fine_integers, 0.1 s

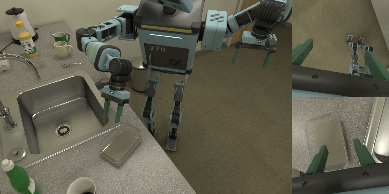R 679 -126 305, 54 -7 -84, -34 -93 -14, 55. L 407 384 481, 0 0 -100, 0 -100 0, 110. Camera 1213 153 965, -71 -18 -68, -24 97 0
67896,-12591,30487,-29192,5831,-8810,5537,40660,38353,48077,-31413,-17,-12,11000

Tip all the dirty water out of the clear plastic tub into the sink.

68115,-12641,29987,-29181,5833,-8812,5537,40669,38368,48058,-31415,-11,-10,11000
